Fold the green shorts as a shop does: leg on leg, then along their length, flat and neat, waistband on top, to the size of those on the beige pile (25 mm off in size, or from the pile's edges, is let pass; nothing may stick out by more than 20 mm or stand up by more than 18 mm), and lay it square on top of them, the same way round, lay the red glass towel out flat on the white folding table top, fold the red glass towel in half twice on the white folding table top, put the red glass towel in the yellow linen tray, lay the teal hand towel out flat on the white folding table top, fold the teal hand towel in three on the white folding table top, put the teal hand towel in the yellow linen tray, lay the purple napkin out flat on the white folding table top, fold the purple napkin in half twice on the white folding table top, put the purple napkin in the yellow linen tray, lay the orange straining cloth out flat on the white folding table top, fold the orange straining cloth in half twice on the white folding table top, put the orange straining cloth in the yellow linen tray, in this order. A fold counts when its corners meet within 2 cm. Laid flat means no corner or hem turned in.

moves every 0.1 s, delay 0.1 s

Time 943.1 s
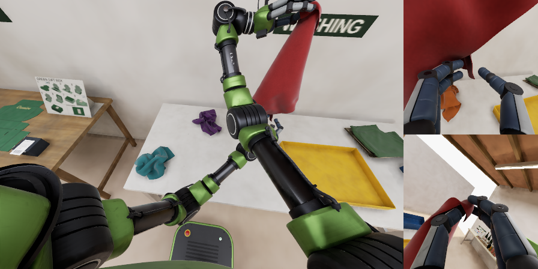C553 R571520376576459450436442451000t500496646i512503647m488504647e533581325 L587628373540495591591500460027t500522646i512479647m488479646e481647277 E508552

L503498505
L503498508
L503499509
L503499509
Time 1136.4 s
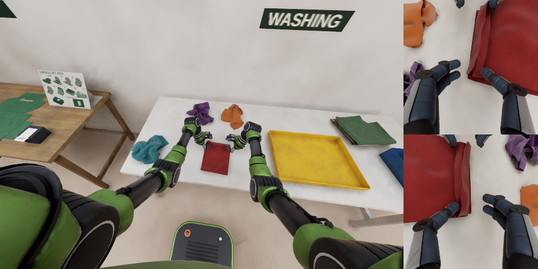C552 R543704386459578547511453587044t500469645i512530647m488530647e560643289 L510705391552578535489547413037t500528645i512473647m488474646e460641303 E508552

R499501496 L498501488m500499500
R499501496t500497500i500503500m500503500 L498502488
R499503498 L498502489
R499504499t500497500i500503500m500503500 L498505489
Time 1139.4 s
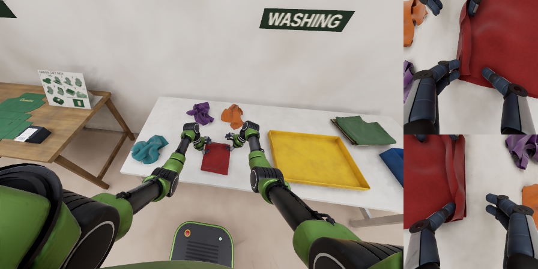C552 R543708392459578547511453587055t500463645i512535647m488535647e560637296 L509710384552578535489547412039t500529645i512472647m488472646e458646297 E508552

hold
hold
hold
hold
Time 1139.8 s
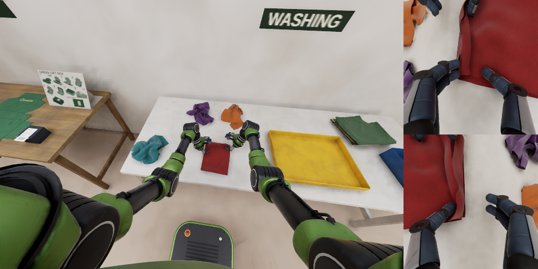C552 R543708392459578547511453587055t500463645i512535647m488535647e560636297 L509710384552578535489547412039t500529645i512472647m488472646e459646297 E508552

R499499500
R499499501501500499500 Lt500504501
R500499503502500499500t500504500i500497500m500497500
R500499504t500503500
R500499505502500500500
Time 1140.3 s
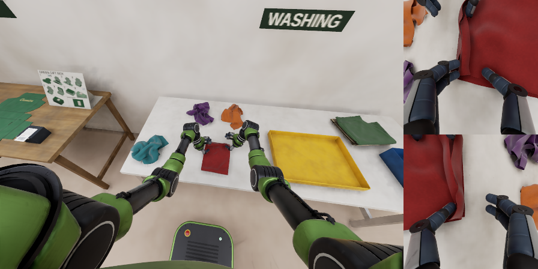C552 R543708393459577548511452587053t500465645i512535647m488535647e560636297 L509710384552578535489547412040t500529645i512472647m488472646e459646297 E508552

R500499506502500500500t500507499i500494499m500494499
R500500506t500502500i500498500m500499500
R500500506t500506499i500495499m500495499 Lt500503502
R500499506t500501500i500499500m500499500
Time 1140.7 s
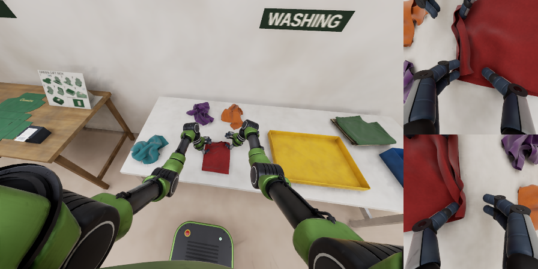C552 R543708395459577550511450586044t500469645i512530646m488531646e560634299 L509710384552578535489547412040t500529645i512472647m488472646e459646297 E508552

R500499505t500505499i500496499m500495499
R500500504t500501500i500499500m500499500 Lt500504501
R500500503t500505500i500496500m500496500 Lt500504500
R499500501t500497501i500501501m500501501
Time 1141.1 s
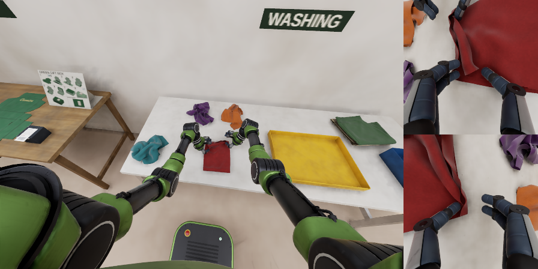C552 R543708398459576550511450586038t500472644i512528646m488528646e561631302 L509710384552578535489547412039t500529646i512472647m488472646e459646297 E508552

hold
Rt500495502
Rt500496501
R500499499m500501500 Lt500504500
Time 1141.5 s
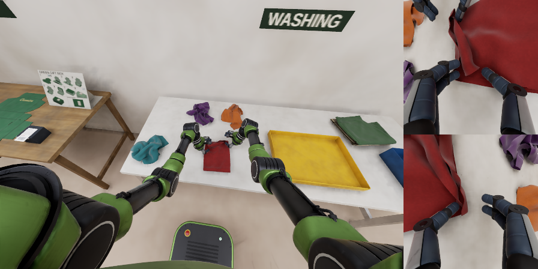C552 R543709398459577550511450586042t500469646i512528647m488528647e560630303 L509710384552578535489547412039t500529646i512472647m488472646e459646297 E508552

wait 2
Rt500501500
Lt500504501
R500498498 L500499498499500501500
R500497498t500501500i500499500m500499500 L500497499t500505501i500499500m500499500
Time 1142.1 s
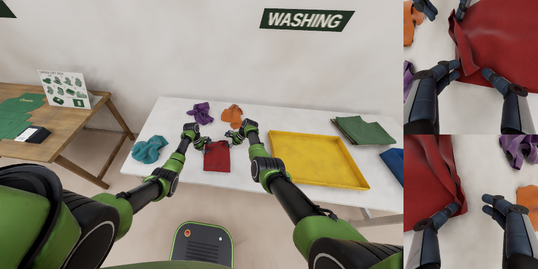C552 R543709398459577550511450586043t500469646i512528647m488529647e560630303 L509710384552578535489547412039t500529645i512472647m488472646e458646297 E508552

R501496497t500502500i500499500 L500494499498500501500
R501495496499500500500t500505500i500496500m500496500 L500492500498500501500t500506500i500498500m500498500
R501496495t500505499i500497500m500497500 L500490501498500501500t500504500
R501498495498500501500i500497500m500497500 L501490502t500501500i500497500m500497500
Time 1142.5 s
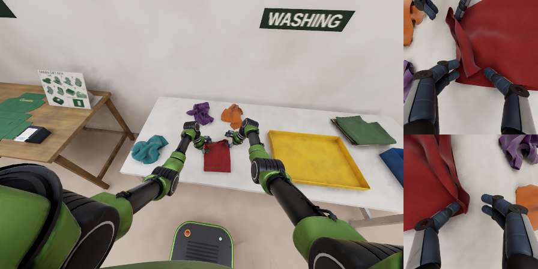C552 R546706399460577550512451586038t500472646i512527647m488527647e562629304 L511706386552579532487545411046t500534646i512471647m488471646e460644301 E508552

R501500495497500501500t500505500i500495500m500495500 L501490503499500500500t500498500
R501500495t500502500i500499500m500499500 L502491504t500499500i500497500m500497500
R500501494497500500500t500506499i500496499m500496499 L502493505
R500501494t500505500i500495500m500494500 L502494506t500501500i500497500m500497500
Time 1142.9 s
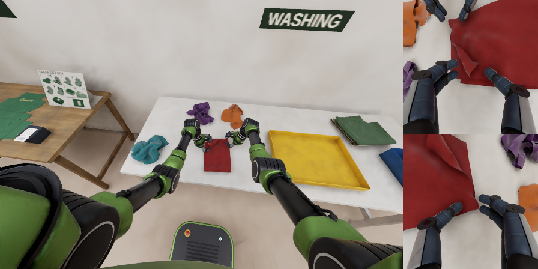C552 R546706398459578548513453587030t500476646i512523647m488523647e562628305 L511703388551580531487544411048t500534646i512469647m488469646e461642303 E508552

R499501494498500500500m500490500 L502494507
R499501494t500504500i500496500m500496500 L502495508t500502500i500497500m500497500
R499501494t500504500i500495500m500495500 L502496508
R499501494t500505500i500495500m500495500 L502497507t500502500i500498500m500498500
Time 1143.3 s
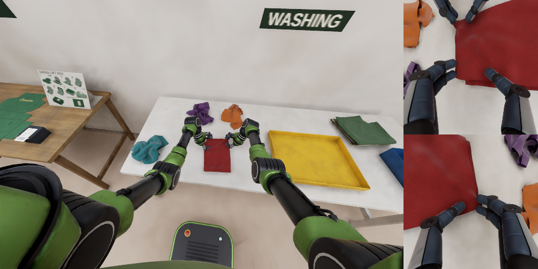C552 R546707397459579546513455588019t500481645i512518647m488516646e562628304 L512702391551580531487543411052t500535646i512466647m488466646e461640305 E508552

R499501494t500504500i500495500m500496500 L502497506
Rt500504500i500495500m500495500 L501498505
Rt500505500i500495500m500495500 Li500499500
R500499498i500495500
